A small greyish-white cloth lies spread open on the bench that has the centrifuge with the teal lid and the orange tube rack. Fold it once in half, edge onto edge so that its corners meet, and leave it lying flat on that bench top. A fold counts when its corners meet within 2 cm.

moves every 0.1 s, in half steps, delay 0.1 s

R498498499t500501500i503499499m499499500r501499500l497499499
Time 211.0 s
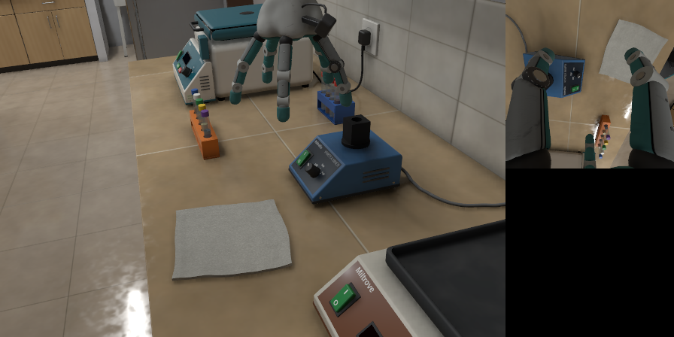C530 R514561425500600500413500549158t500410647i585472647m553573647r447573647l415472647e424460393

Rt500505501i515495492m496495502r504495502l485495492
Rt500527507i516495491m488483506r512483506l484495491
Rt500533507i513496491m488483505r512483505l487496491
Rt500533505i511496492m488483504r512483504l489496492
Rt500525500i511497491m488483502r512483502l489497491
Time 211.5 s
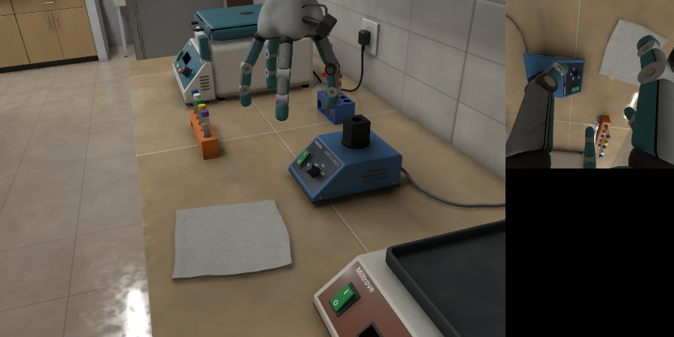C530 R514561425500600500413500549112t500444654i603466636m540555652r460555652l397466636e425461393

Rt500516498m488483500r512483500
Rt500510498m488483499r512483499
Rt500509496i502499498m488483497r512483497l498499498
Rt500511494m489486497r511486497
Rt500509495m490487498r510487498
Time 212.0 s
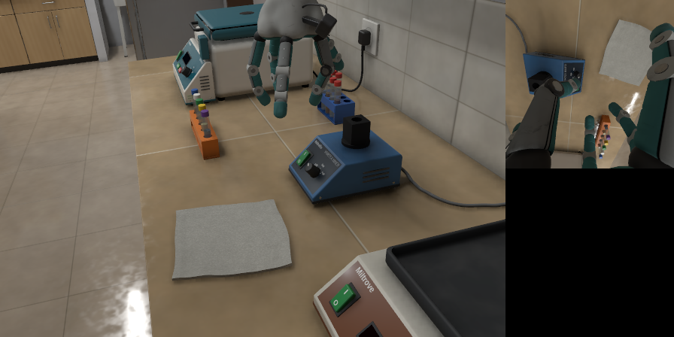C530 R514561425500600500413500549055t500466649i611464630m522530651r478530651l389464630e425461393

Rm492489498r508489498
Rm492489497r508489497
Rt500501500m493490497r507490497
hold
R496496500
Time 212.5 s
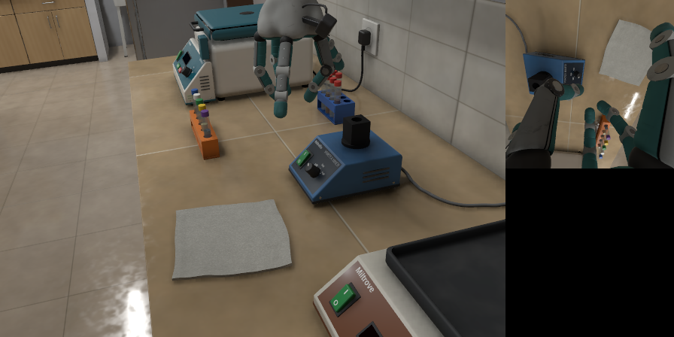C530 R514561425500600500413500549027t500471647i611464630m510514647r490514647l389464630e425461393

R494494498
hold
hold
R495500497500502500500
R483508478500514500500
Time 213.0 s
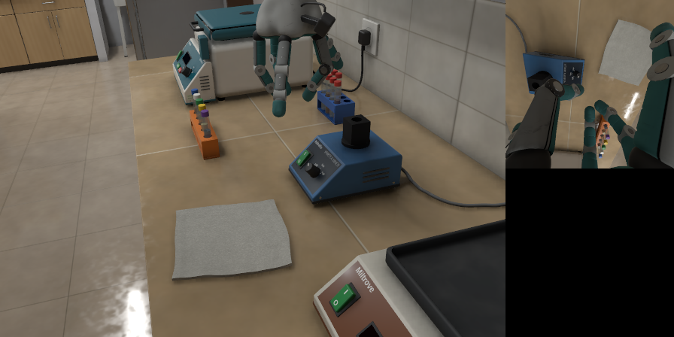C530 R513561425500600500413500550024t500471647i611464630m509513647r490513647l389464630e424460393

R470518455500526500500
R460530437501534498500
R453542428501538498500
R453550425500538500500
R455554429499538502500
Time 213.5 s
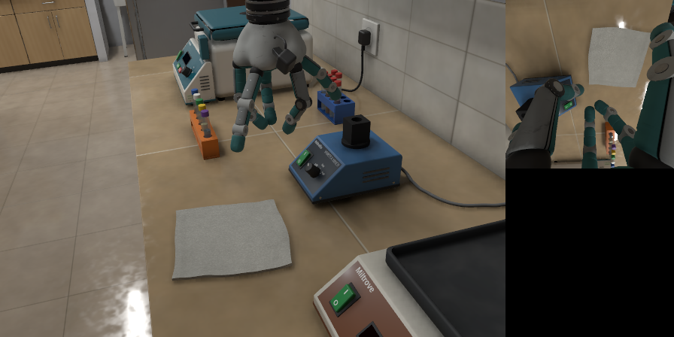C530 R503571408500600501433500574024t500471647i611464630m509513647r490513647l389464630e420453386

R456560432500538500500
R457564433500538500500
R460568437500538500500
R462572440498538499500
R466576445498538499500
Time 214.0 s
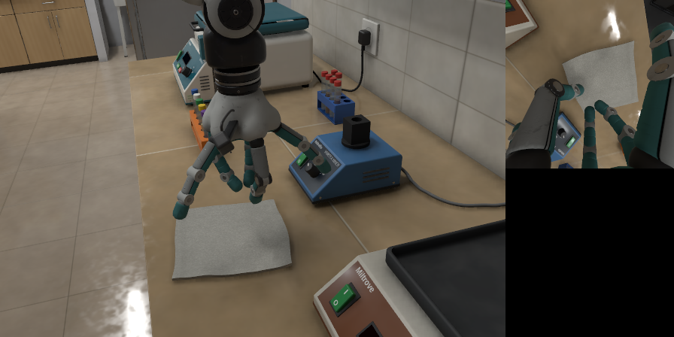C530 R493589391500600500463500593024t500471647i611464630m509513647r490513647l389464630e422453380

R469578452500538500500
R478566464500532500500
R485548479500524500500
R492524490500514500500
hold
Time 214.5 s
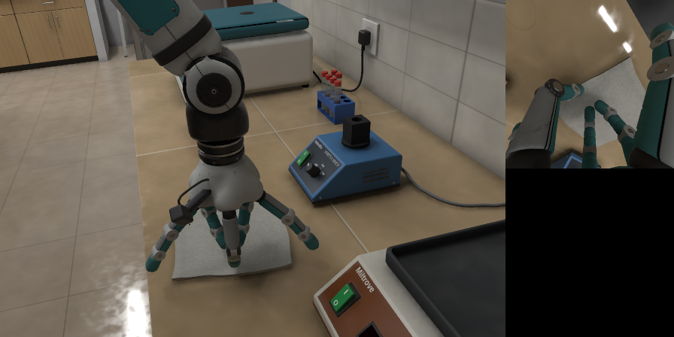C530 R488605383500600501489499599024t500471647i611464630m510513647r490513647l389464630e428460376

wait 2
R497498501
R497502501
R496508500498500499500
R494510501
R494510501
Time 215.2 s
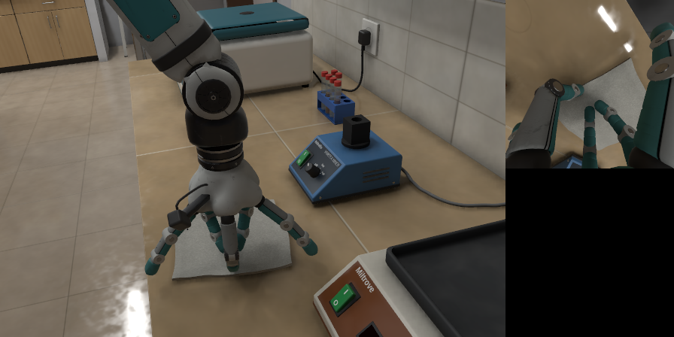C530 R488606383500600500489500599024t500471647i611464630m510513647r490513647l389464630e428461377

R497508501
R497508501
R497508501
R498510499
R498510499
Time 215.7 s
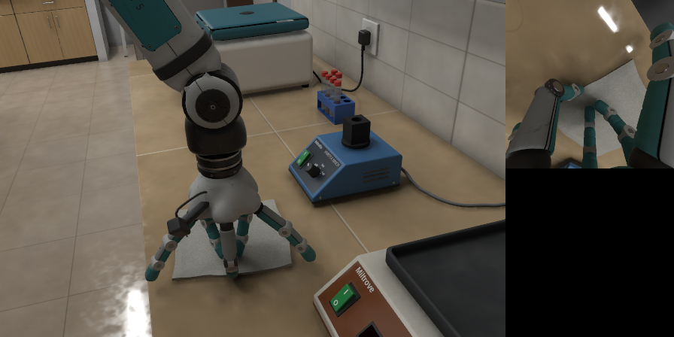C530 R487609383500600500489500599024t500472647i611464630m509513647r491513647l389464630e429463377

R498498499
hold
hold
hold
hold
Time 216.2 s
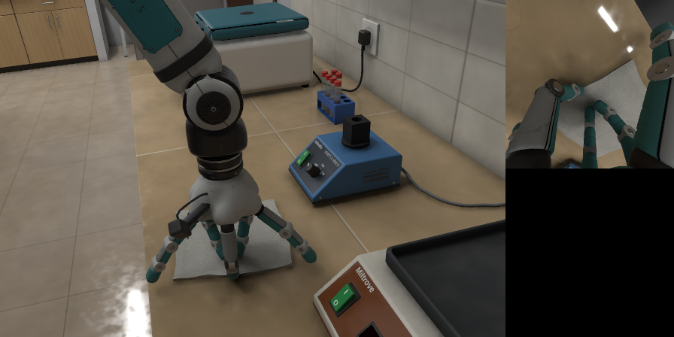C530 R487609383500600500489500599023t500472647i611464630m509512646r491513646l389464630e429462377

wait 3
R498500499
hold
hold
Rt500512502m495493499r505493499
hold
Rt500513500m496495500r504495500
Rt500513497r502498500
R497502501t500510497
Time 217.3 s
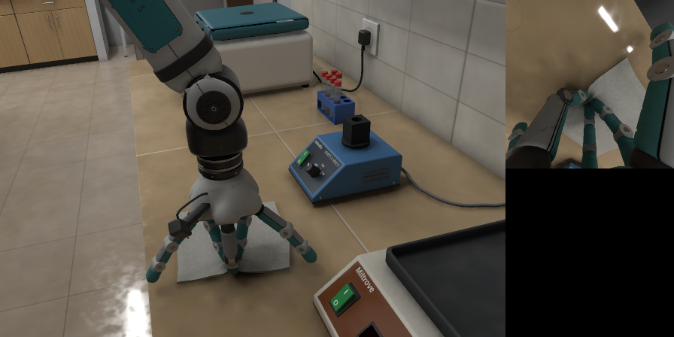C530 R487609383500600500489500599005t500487648i611464630m506507647r494507647l389464630e429462377

hold
hold
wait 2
R496496502496500500500
R495488504490500501500
R495478508484500499500
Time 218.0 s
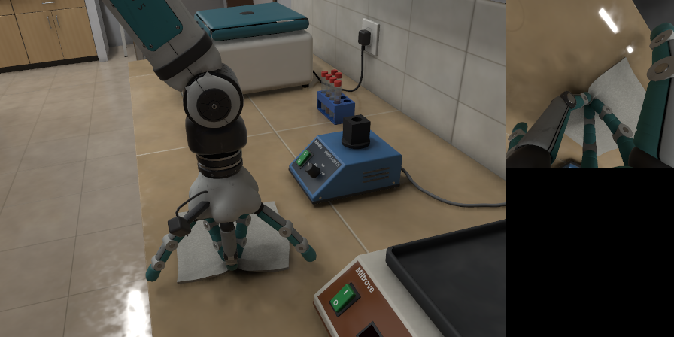C530 R487608383500600496489504599004t500490647i611464630m506507647r493508648l389464630e429462378

R497470512476500497500
R497466519472500496500
R495464527469500497500
R494464539467500496500
R493468548467500496500
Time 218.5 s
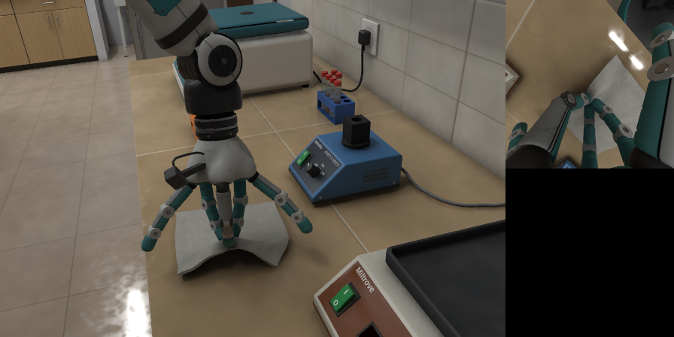C530 R486600389503596471489529595004t500490647i611464630m506508648r493508648l389464630e425459390

R494478555469500497500
R491488558472500496500
R490502560474500496500
R490514560476500497500
R491524558478500498500
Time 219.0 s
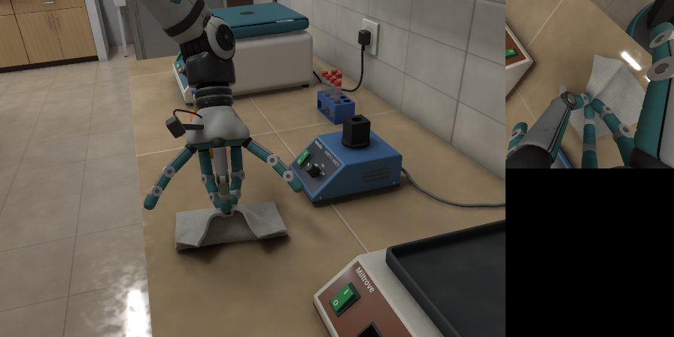C530 R485598405506585447490553584004t500490647i611464630m506508648r494508648l389464630e423467406

R492528557482500498500
R493530548489500498500
R493528538494498498500
R495526527
R497520519500500500500
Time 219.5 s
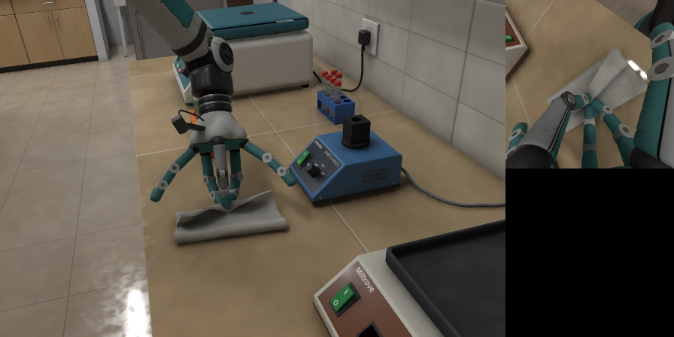C530 R484606416507579439491562578004t500490647i611464630m506508648r494508648l389464630e424480417

R498512511
hold
hold
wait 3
R501498498
hold
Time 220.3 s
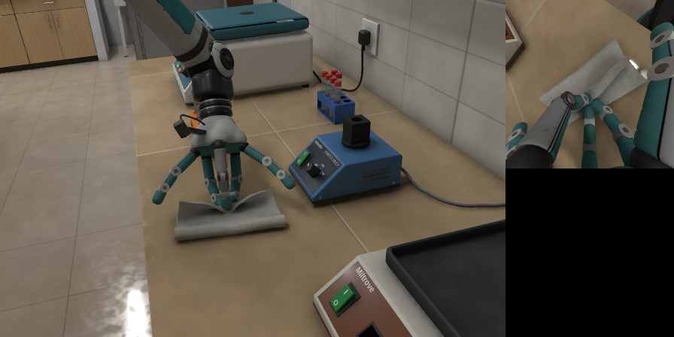C530 R483608418507579439491562578004t500490647i611464630m506508648r494508648l389464630e424481417

hold
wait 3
Rt500489499
hold
Rt500488499
Rt500485499
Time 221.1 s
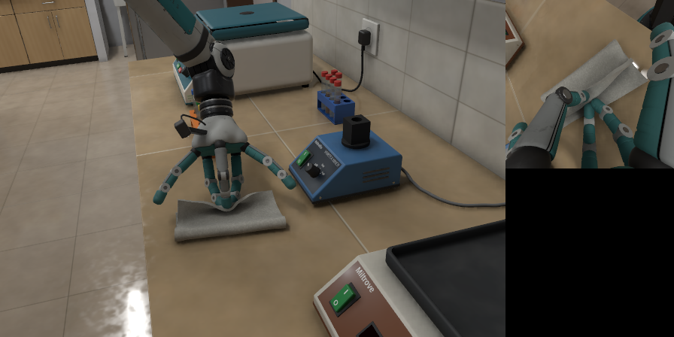C530 R484608418507579439491562578010t500481646i611464630m507507647r493507647l389464630e424481417

Rt500483500
Rt500480501
hold
hold
hold
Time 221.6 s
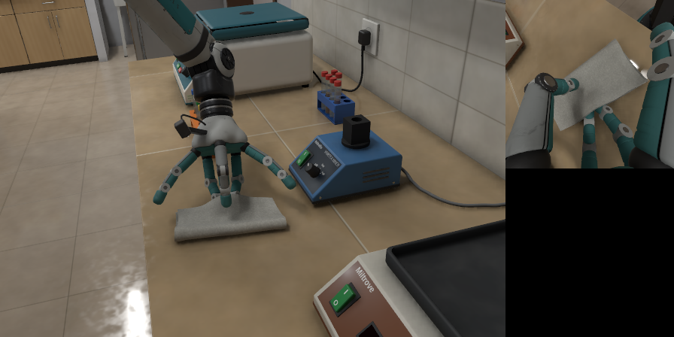C530 R484608418507579439491562578026t500457647i611464630m507507647r493507647l389464630e424481417

hold
hold
R497498512506500502500
R494496525512500500500
R494490532518500502500
R493486533522500502500
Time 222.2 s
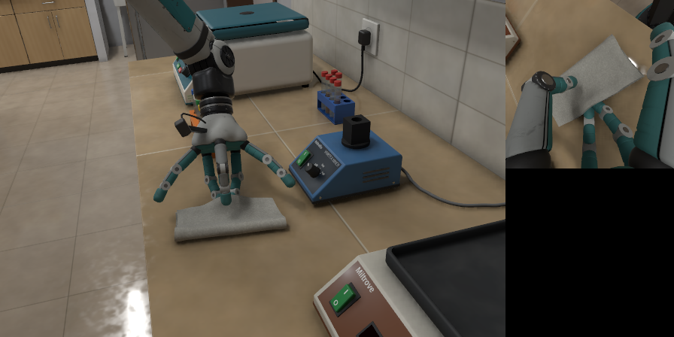C530 R483607422507582443490557582027t500455647i611464630m507507647r493507647l389464630e423479417

R497466531527500503500
R497446524531500503500
R499424513533500504500
R497410505533500504500
R497410501528502504500
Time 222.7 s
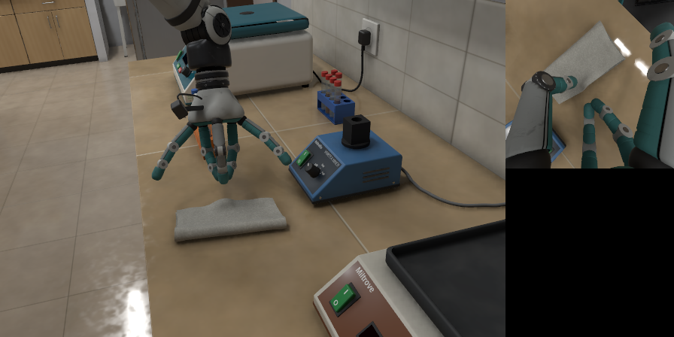C530 R482594429504594467489533594026t500455647i611464630m507507647r493507647l389464630e418461409

R498422499524502503500
R499454497514500504500
R499484497
R500498500500500500500
hold
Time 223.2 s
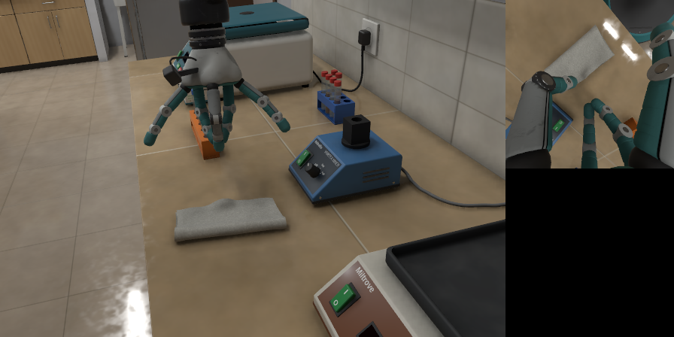C530 R482581429502598481489519598026t500455647i611464630m507507647r493507647l389464630e414453403

hold
hold
hold
hold
hold
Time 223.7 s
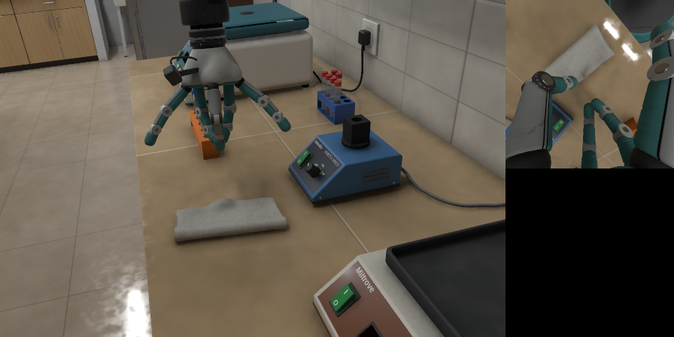C530 R482581430502598481489519597026t500455647i611464630m507507647r493507647l389464630e414453403

hold
hold
hold
